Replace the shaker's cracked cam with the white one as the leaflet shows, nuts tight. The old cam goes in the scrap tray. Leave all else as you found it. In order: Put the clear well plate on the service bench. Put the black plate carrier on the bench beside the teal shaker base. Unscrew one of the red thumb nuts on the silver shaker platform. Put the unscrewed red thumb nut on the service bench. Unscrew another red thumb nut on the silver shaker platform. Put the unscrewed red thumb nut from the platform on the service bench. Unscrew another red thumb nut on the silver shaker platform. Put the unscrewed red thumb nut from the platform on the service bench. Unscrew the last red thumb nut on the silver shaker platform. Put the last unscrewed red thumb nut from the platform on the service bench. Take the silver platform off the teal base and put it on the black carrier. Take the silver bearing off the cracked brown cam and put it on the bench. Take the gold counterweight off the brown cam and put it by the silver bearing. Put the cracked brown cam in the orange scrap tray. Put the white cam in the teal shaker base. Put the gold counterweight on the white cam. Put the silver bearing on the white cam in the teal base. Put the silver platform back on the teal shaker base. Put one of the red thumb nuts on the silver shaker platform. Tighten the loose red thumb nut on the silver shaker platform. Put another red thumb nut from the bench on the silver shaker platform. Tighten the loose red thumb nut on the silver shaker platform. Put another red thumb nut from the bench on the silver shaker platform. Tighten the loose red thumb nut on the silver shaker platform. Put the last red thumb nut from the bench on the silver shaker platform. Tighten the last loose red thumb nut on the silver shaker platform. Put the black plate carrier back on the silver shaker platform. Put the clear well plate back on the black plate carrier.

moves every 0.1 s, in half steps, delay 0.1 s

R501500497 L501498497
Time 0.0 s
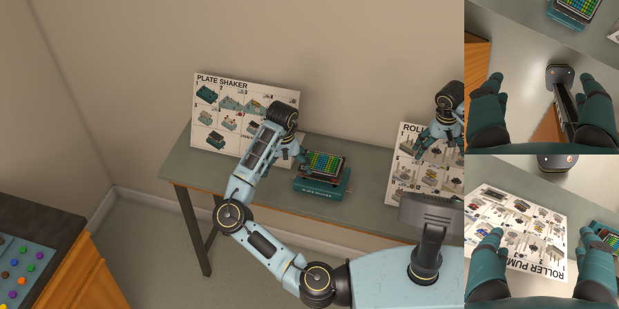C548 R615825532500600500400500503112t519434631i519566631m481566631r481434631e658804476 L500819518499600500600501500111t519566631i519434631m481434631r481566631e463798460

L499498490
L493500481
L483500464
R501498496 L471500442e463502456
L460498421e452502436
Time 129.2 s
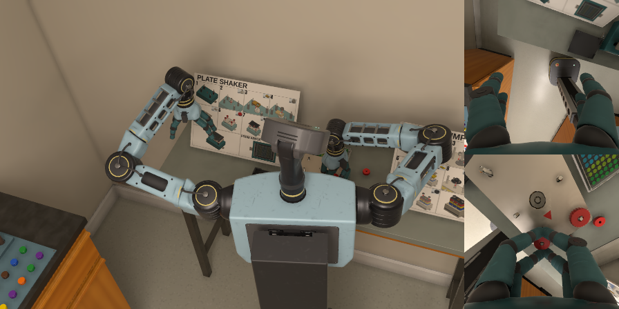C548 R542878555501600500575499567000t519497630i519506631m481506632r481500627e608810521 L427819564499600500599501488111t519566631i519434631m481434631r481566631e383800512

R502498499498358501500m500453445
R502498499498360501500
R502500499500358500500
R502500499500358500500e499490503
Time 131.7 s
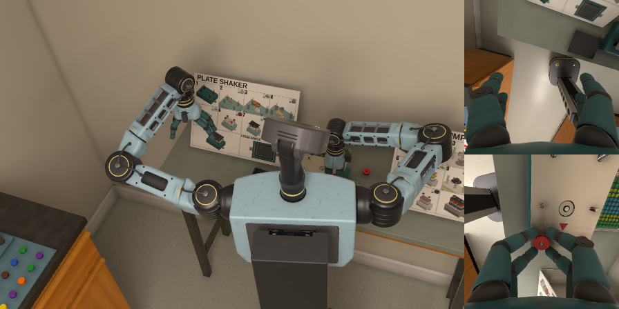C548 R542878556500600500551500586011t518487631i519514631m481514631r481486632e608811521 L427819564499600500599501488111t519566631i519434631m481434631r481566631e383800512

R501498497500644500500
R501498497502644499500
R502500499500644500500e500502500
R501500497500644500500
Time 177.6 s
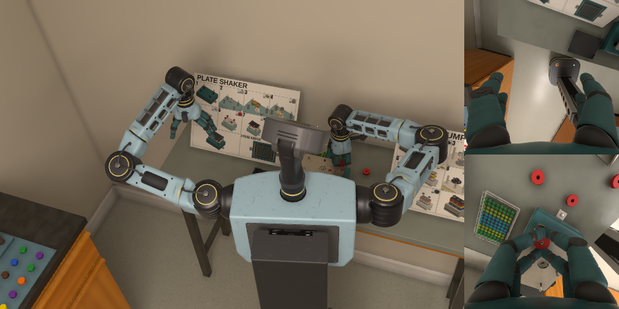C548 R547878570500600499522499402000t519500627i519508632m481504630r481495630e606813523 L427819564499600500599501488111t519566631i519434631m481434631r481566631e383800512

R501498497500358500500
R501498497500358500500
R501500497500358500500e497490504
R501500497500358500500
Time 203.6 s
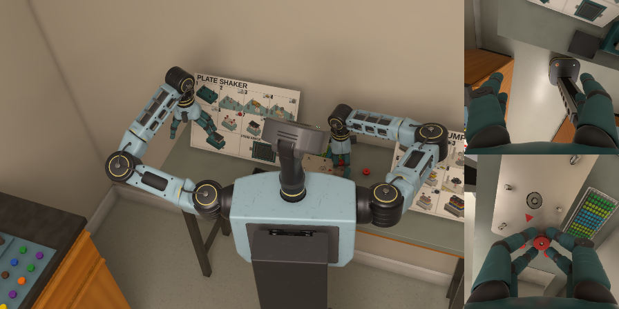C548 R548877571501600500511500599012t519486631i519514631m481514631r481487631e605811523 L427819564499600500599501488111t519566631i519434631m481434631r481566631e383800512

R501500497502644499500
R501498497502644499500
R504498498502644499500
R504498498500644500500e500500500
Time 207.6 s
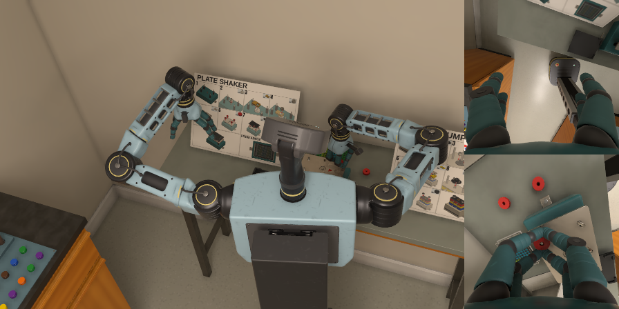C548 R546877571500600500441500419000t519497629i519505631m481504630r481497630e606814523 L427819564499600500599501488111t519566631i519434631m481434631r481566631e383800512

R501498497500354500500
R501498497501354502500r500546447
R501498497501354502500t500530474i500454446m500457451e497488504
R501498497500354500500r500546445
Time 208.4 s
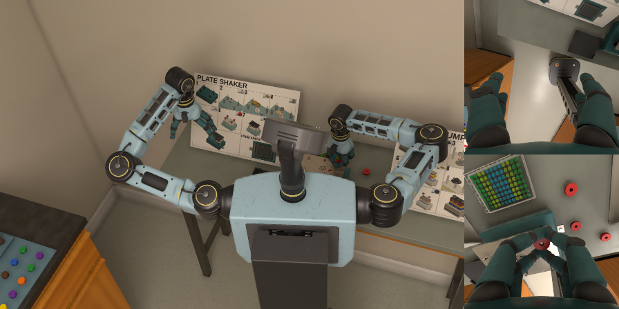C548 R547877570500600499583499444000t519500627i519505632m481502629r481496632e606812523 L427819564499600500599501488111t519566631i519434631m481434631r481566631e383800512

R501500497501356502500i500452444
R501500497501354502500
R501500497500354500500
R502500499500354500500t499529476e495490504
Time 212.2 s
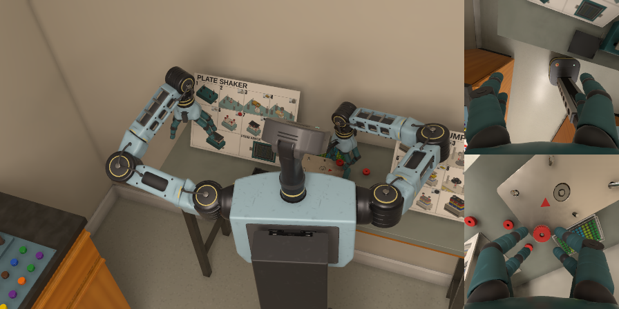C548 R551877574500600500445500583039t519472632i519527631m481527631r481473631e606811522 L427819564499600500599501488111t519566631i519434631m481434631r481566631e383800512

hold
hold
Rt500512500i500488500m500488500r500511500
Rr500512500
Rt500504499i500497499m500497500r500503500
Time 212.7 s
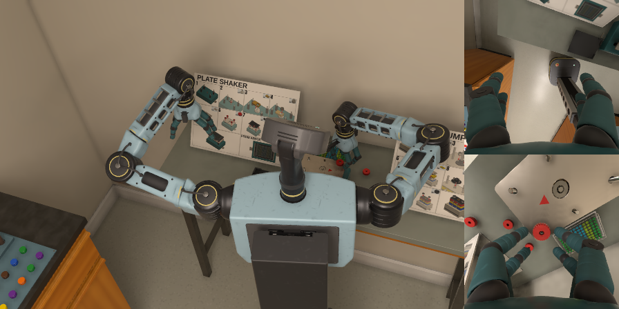C548 R551877574500600500445500584028t519478632i519522632m481522631r481477631e606811522 L427819564499600500599501488111t519566631i519434631m481434631r481566631e383800512

Rt500504498i500493497m500494498r500506498
Rt500504498i500492497r500505498
Rt500505499m500494498
hold
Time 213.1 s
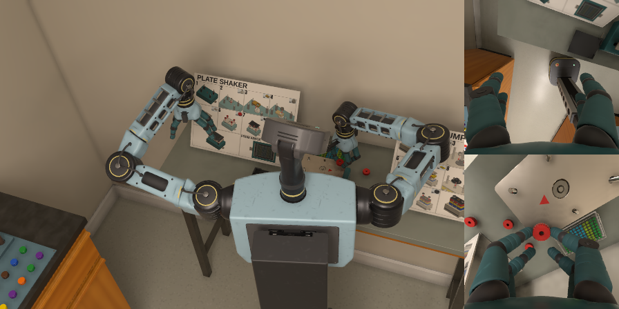C548 R551877574500600500445500584022t519481631i519519631m481516630r481483630e606811522 L427819564499600500599501488111t519566631i519434631m481434631r481566631e383800512

hold
hold
R501496497
R501492497
R501482497
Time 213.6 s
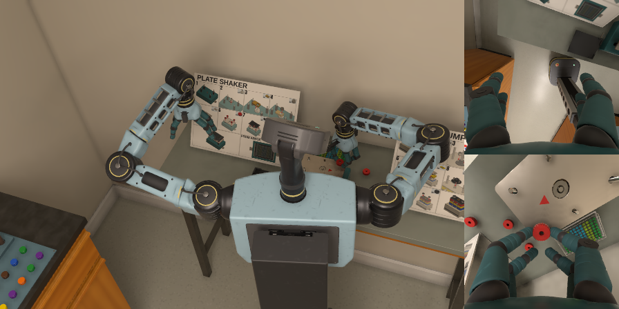C548 R551877574500600500445500584022t519481631i519519631m481513629r481486629e606811522 L427819564499600500599501488111t519566631i519434631m481434631r481566631e383800512

R501476497e502482499
R501474497
R501478497
hold
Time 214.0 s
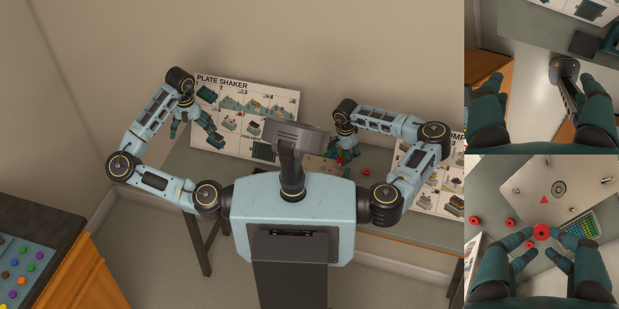C548 R551873574500600500445500584022t519481631i519519631m481513629r481486629e607808522 L427819564499600500599501488111t519566631i519434631m481434631r481566631e383800512

hold
hold
hold
R507496501500506500500
R513494505501514502500
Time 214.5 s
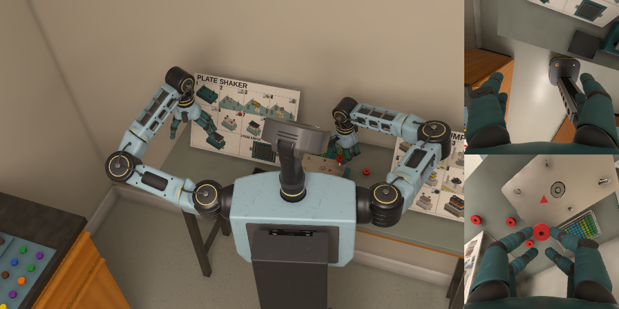C548 R551873574500600500445500584022t519481631i519519631m481513629r481486629e607808522 L427819564499600500599501488111t519566631i519434631m481434631r481566631e383800512

R531504518501532502500
R548522530501552502500
R567546541501572502500
R577562549501584502500
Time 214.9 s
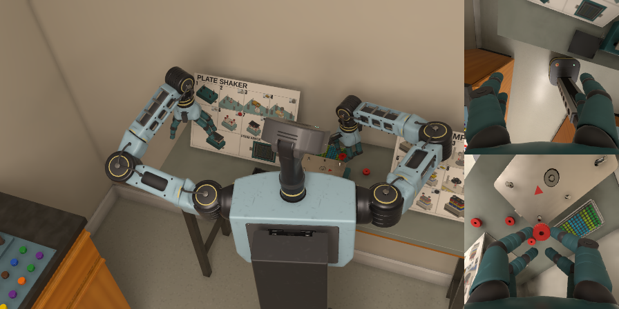C548 R555873577500600500459499591022t519481631i519519631m481513629r481486629e608809521 L427819564499600500599501488111t519566631i519434631m481434631r481566631e383800512

R583572551501588502500
R582576549503586501500
R568580540503572501500
R550582529504554500500
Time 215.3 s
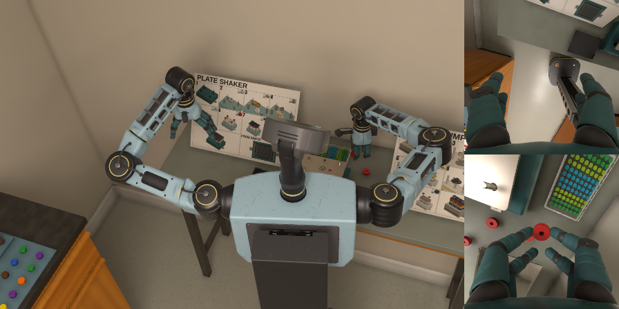C548 R569885586499600500507500600022t519481631i519519631m481513629r481486629e607814521 L427819564499600500599501488111t519566631i519434631m481434631r481566631e383800512

R528572517504532498500
R512556507
R503536501502504499500
R501520497
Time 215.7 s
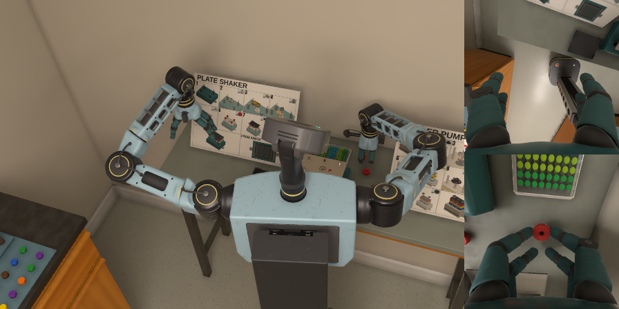C548 R575897590499600501532499595022t519481631i519519631m481513629r481486629e605820522 L427819564499600500599501488111t519566631i519434631m481434631r481566631e383800512

hold
hold
hold
Rt500502499i500497499
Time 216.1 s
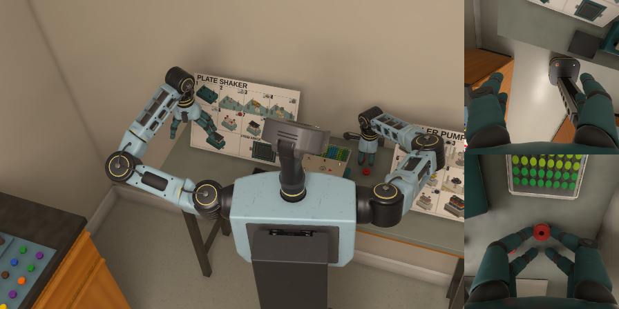C548 R575900590499600502532499595022t519481631i519519631m481513629r481486629e604821522 L427819564499600500599501488111t519566631i519434631m481434631r481566631e383800512

Rt500499500i500499500
Rt500498500i500502500m500502500r500498500
R501500497t500495500i500504500m500505500r500495500
Rt500492500i500508500m500510501r500490501
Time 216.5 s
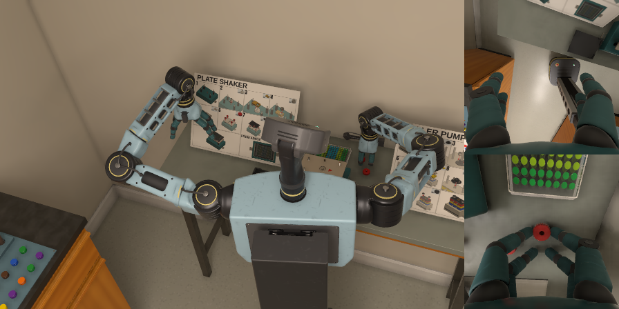C548 R575900590499600502532499595026t519480631i519521631m481515629r481485629e604821522 L427819564499600500599501488111t519566631i519434631m481434631r481566631e383800512

Rt500491500m500511501r500490501
Rt500492500i500504500m500509501r500492501
Rm500506501r500495501
Rt499497500r500496501
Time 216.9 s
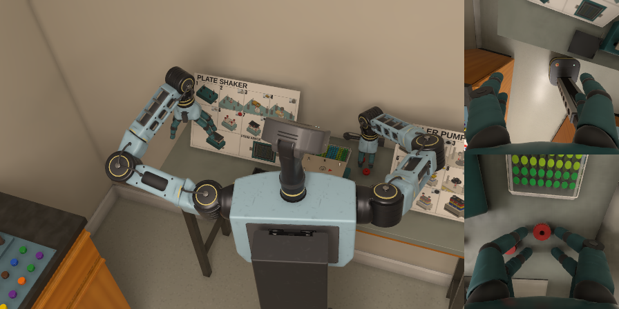C548 R575900590499600502532499595040t519471631i519527631m481524630r481476630e604821522 L427819564499600500599501488111t519566631i519434631m481434631r481566631e383800512

Ri500499500m500500501r500498501
Rt500504500i500493499m500494500r500504500
Rt500505499m500494499r500505499
Rt500505500m500495499
Rt500500501i500504501m500505501r500495501
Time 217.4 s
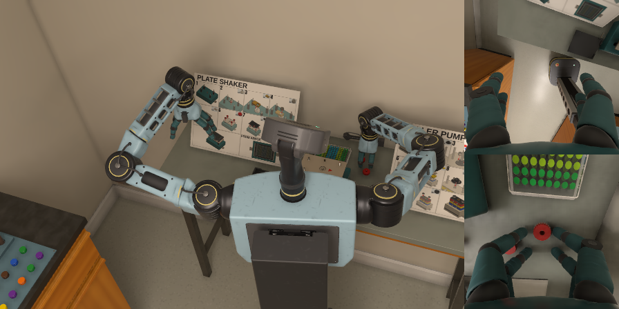C548 R575900590499600502532499595034t518472631i519523631m481522631r481477630e604821522 L427819564499600500599501488111t519566631i519434631m481434631r481566631e383800512

R501498497t500494501i500511501m500511501r500488501
R501484497t500480500i500522501m500522501r500476501
R501464497t500465498i500531500m500532500r500463499
R499428498t500467500i500535500m500536500r500461499
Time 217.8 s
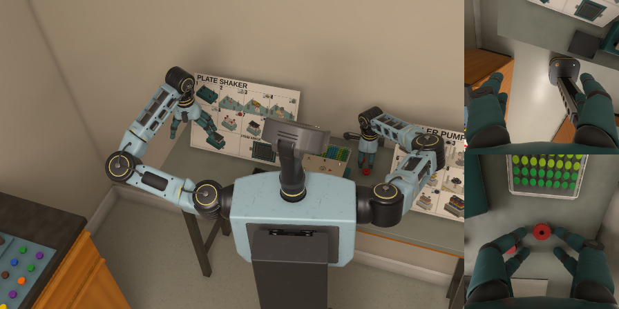C548 R575899590499600502532499595048t518467631i519531631m481531631r481469631e605821522 L427819564499600500599501488111t519566631i519434631m481434631r481566631e383800512

R499398498500502500500i500526499m500526499r500475499
R496380495500508500500
R490380494500522500500r500498500
R475406485498552501500e504456500
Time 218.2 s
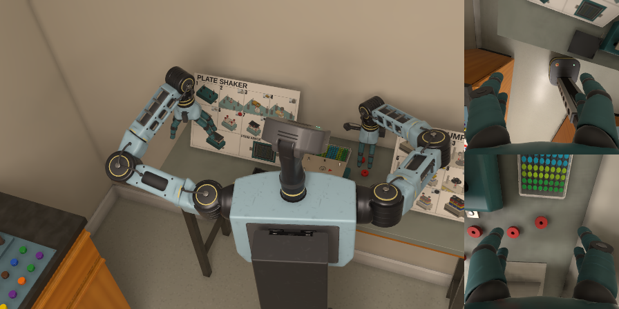C548 R575885590499600502533498594112t518434631i519564632m481564631r481434631e608815521 L427819564499600500599501488111t519566631i519434631m481434631r481566631e383800512

R461436479498582501500
R447468472498612501500
R439486470498628501500
R435496467498638501500
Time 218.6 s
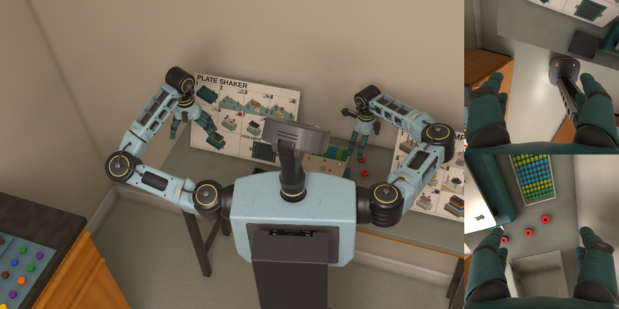C548 R570872587500600502568498574112t518434631i519566631m481566631r481434631e609809520 L427819564499600500599501488111t519566631i519434631m481434631r481566631e383800512

R435496467498642501500
R434498465498642501500
R434498465498642501500e480496519
R436498464498642501500e477494518
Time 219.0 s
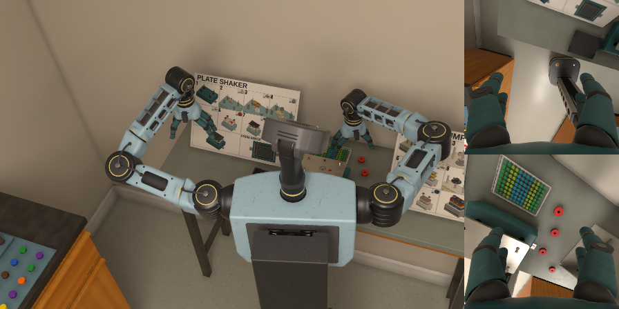C548 R557871580501600501600499491112t518434631i519566631m481566631r481434631e605809523 L427819564499600500599501488111t519566631i519434631m481434631r481566631e383800512

R435496467501642502500
R435496467501642502500
R435498467501642502500
R437498466499642503500
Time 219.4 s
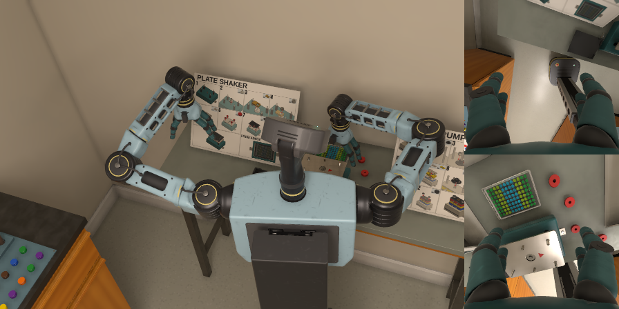C548 R546871575501600500568499427112t518434631i519566631m481566631r481434631e603808525 L427819564499600500599501488111t519566631i519434631m481434631r481566631e383799512

R437500466499640503500
R443506470499626503500e472500520
R452512474498606501500
R469516482500572500500
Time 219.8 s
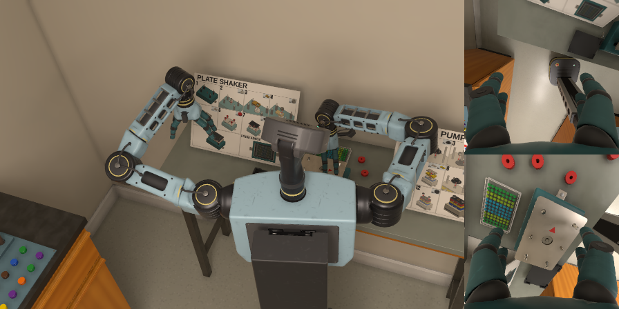C548 R535871570500600500493500400112t518434631i519566631m481566631r481434631e598808528 L427819564499600500599501488111t519566631i519434631m481434631r481566631e383799512

R483516488500542500500
R494512492
hold
hold
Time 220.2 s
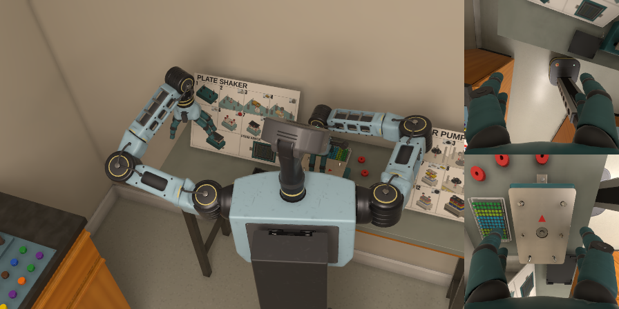C548 R530874568500600500461500408112t518434631i519566631m481566631r481434631e596809530 L427819564499600500599501488111t519566631i519434631m481434631r481566631e383800512

hold
R502508499
R504518498
R504530498
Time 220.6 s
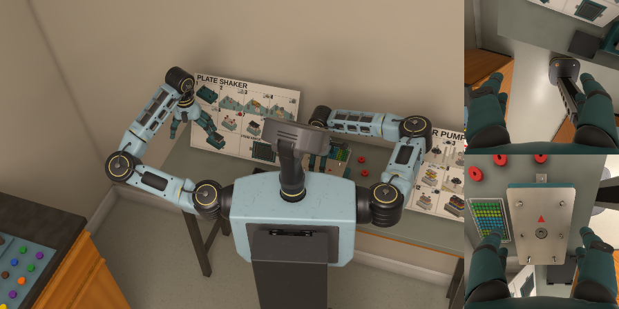C548 R530875568500600500461500408112t518434631i519566631m481566631r481434631e596809530 L427819564499600500599501488111t519566631i519434631m481434631r481566631e383800512

R504534498
R503528496
R503520496
hold
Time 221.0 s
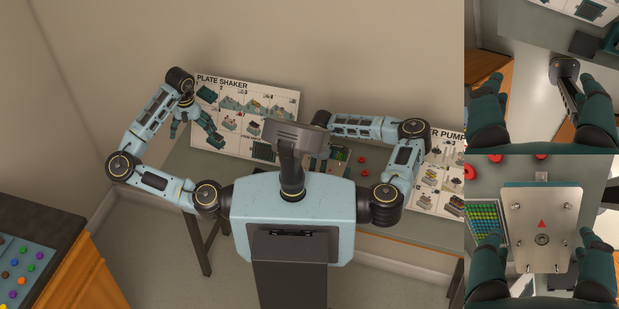C548 R530880568500600499461499408112t518434631i519566631m481566631r481434631e595812530 L427819564499600500599501488111t519566631i519434631m481434631r481566631e383800512

R501504497
hold
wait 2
Rt500512500i500488500m500488500r500512500
hold
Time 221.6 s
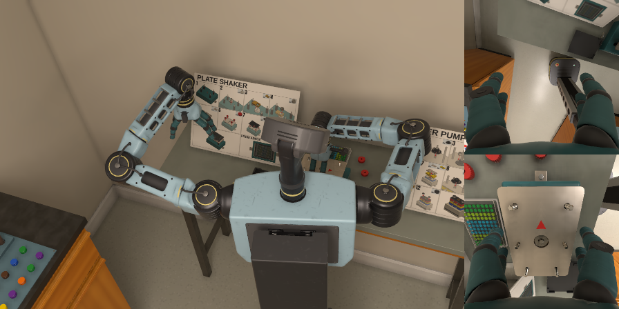C548 R530881568500600500461500408112t518434631i519565631m481566631r481434631e595812530 L427819564499600500599501488111t519566631i519434631m481434631r481566631e383800512

Rt500510500i500489500m500488500r500511500
Rt500501500i500496501m500496501r500503501
Rt500511503i500481504m500481504r500518504
Rt500521503i500467503m500467503r500532503
Rt500525502i500462501m500462501r500538501
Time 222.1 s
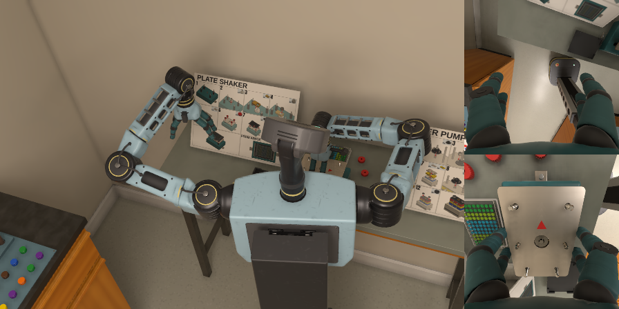C548 R530881568500600500461499408100t518442631i519558631m481558631r481442631e595812530 L427819564499600500599501488111t519566631i519434631m481434631r481566631e383800512

Rt500524502r500537501
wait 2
R501494497
R502488499
R502474499
R502462499
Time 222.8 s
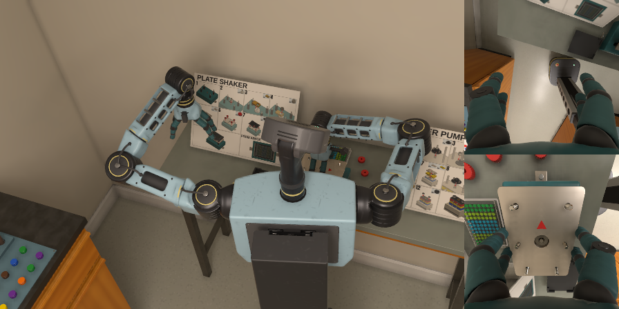C548 R530880568500600500461500408098t518443632i519557632m481557632r481443632e595812530 L427819564499600500599501488111t519566631i519434631m481434631r481566631e383800512

R501462497
R503466496
hold
hold
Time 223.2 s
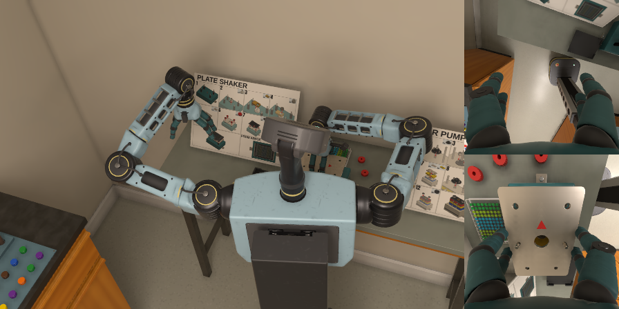C548 R530875568500600500461500408098t518443632i519557632m481557632r481443632e596810530 L427819564499600500599501488111t519566631i519434631m481434631r481566631e383800512

R501496497
hold
hold
R494492496
R485484496
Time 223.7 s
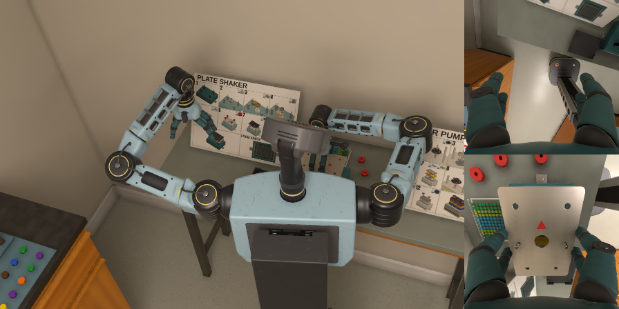C548 R530874568500600500461500408098t518443632i519557632m481557632r481443632e596809530 L427819564499600500599501488111t519566631i519434631m481434631r481566631e383800512

R459480498
R430482498
R400490500
R380498500
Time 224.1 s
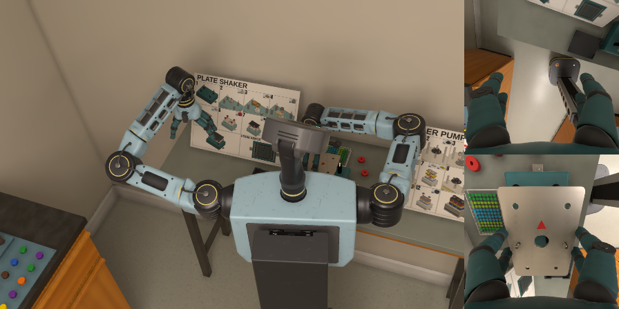C548 R520871568500600499461499408098t518443632i519557632m481557632r481443632e588809534 L427819564499600500599501488111t519566631i519434631m481434631r481566631e383800512

R369504501
R367506500
R370510498
R377516498
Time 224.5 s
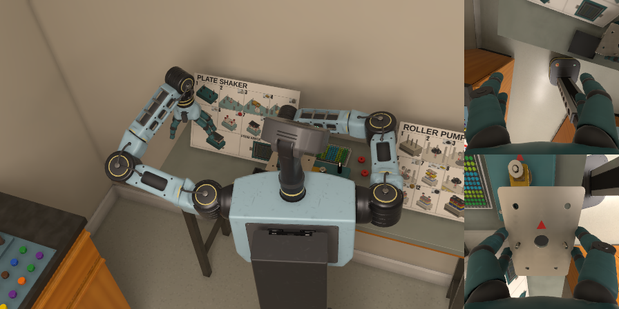C548 R500872569501600499461499408098t518443632i519557632m481557632r481443632e573810538 L427819564499600500599501488111t519566631i519434631m481434631r481566631e383800512

R398534496
R422556495
R456578497
R481590498
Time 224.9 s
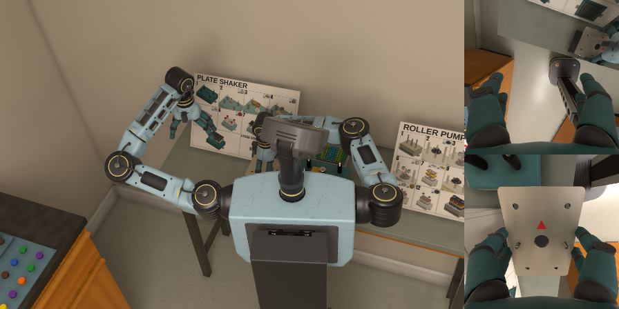C548 R483879569501600499461499408098t518443632i519557632m481557632r481443632e554814538 L427819564499600500599501488111t519566631i519434631m481434631r481566631e383799512

R497580499
R502560499
R504536498
R503518496
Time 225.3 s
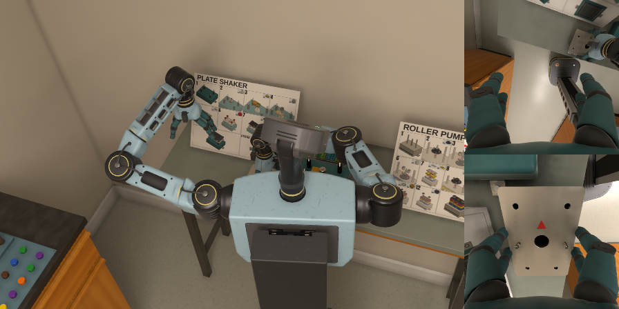C548 R482892569500600499461499408098t518443632i519557632m481557632r481443632e549821536 L427819564499600500599501488111t519566631i519434631m481434631r481566631e383799512

R503508496
hold
hold
hold
